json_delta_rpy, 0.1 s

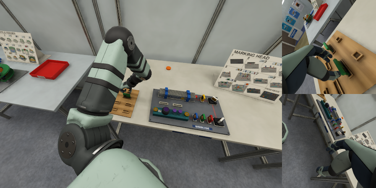R 322 -484 183, 0 0 -100, 57 82 0, 51, tips 12 8 104, 20 71 105, 5 71 105, -8 34 56. L 404 435 84, 0 0 -100, 45 -89 0, 40, tips 13 -12 105, 19 -67 106, 5 -62 104, -8 -34 55. Base. Head 40 52. Camera 112 48 654, 47 40 -78, 64 -76 0

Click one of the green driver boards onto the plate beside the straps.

{"left": {"grip": 0.67, "thumb": {"thumb_x": 0.0, "thumb_y": 7.2, "thumb_z": -1.7}, "index": {"index_x": -2.7, "index_y": -6.6, "index_z": -1.6}, "middle": {"middle_x": 0.7, "middle_y": 7.4, "middle_z": -16.5}}}
